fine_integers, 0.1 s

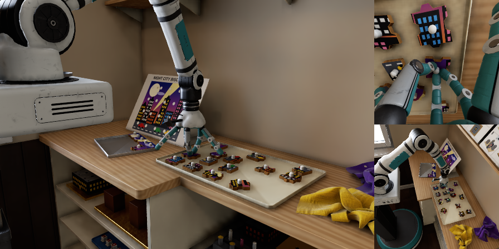R 570 160 29, 0 0 -100, 80 60 0, 10, tips 0 -13 147, 113 -36 129, 7 10 147, -8 11 147, -113 -37 129. Base. Camera -81 -649 371, 60 77 -23, 79 -62 0
57013,15962,2861,14021,28102,-12,1005,0,-1275,14678,11260,-3631,12915,750,1042,14693,-802,1084,14719,-11320,-3662,12881,0,0,0

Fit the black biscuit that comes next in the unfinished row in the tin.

57012,15963,3036,14024,28105,-10,0,0,-598,14216,10809,-3481,13266,355,447,14231,-308,442,14255,-10870,-3512,13231,-5,19,-1
